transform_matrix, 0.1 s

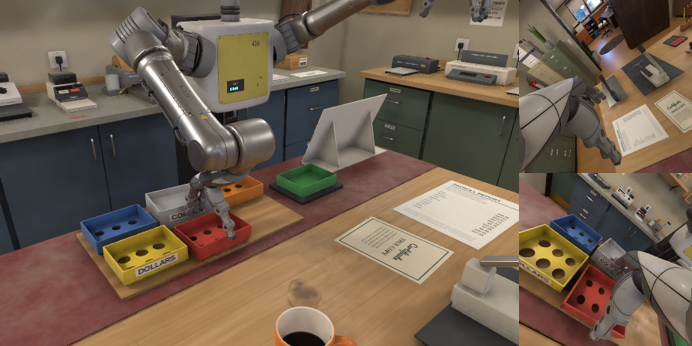R 574 -472 57, -1 0 -100, -100 2 1, 104, tips 8 -14 131, 25 117 133, 7 117 134, -11 117 129. L 750 61 454, 0 0 -100, -100 0 0, 104, tips 9 10 133, 25 -112 135, 6 -113 135, -11 -113 131. Camera 1186 -882 505, -68 61 -42, 67 75 1
right matrix: -0.020 -1.000 -0.006 0.574 -1.000 0.020 0.001 -0.472 -0.001 0.006 -1.000 0.057; gripper: 0.104; thumb: 0.008 -0.014 0.131; index: 0.025 0.117 0.133; middle: 0.007 0.117 0.134; ring: -0.011 0.117 0.129
left matrix: 0.000 -1.000 -0.002 0.750 -1.000 0.000 0.002 0.061 -0.002 0.002 -1.000 0.454; gripper: 0.104; thumb: 0.009 0.010 0.133; index: 0.025 -0.112 0.135; middle: 0.006 -0.113 0.135; ring: -0.011 -0.113 0.131

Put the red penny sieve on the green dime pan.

right matrix: -0.020 -1.000 -0.004 0.573 -1.000 0.020 0.001 -0.471 -0.001 0.004 -1.000 0.041; thumb: 0.009 -0.008 0.134; index: 0.025 0.111 0.136; middle: 0.007 0.111 0.136; ring: -0.011 0.112 0.131
left matrix: 0.000 -1.000 -0.001 0.750 -1.000 0.000 0.001 0.061 -0.001 0.001 -1.000 0.454
